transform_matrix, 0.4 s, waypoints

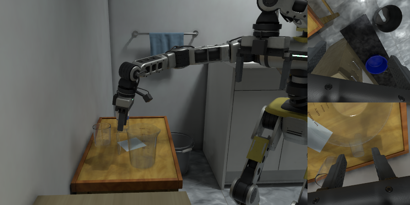R 568 -458 160, 10 -14 -99, 81 59 0, 46. L 437 -15 378, 0 0 -100, 0 100 0, 110. Camera 1140 230 539, -70 -64 -31, -68 74 0
right matrix: -0.582 0.807 0.098 0.568 0.795 0.591 -0.140 -0.458 -0.171 -0.003 -0.985 0.160; gripper: 0.046
left matrix: -1.000 0.000 0.000 0.437 0.000 1.000 0.000 -0.015 0.000 0.000 -1.000 0.378; gripper: 0.110

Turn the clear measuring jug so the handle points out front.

right matrix: -0.583 0.806 0.101 0.574 0.794 0.592 -0.140 -0.466 -0.173 -0.001 -0.985 0.097
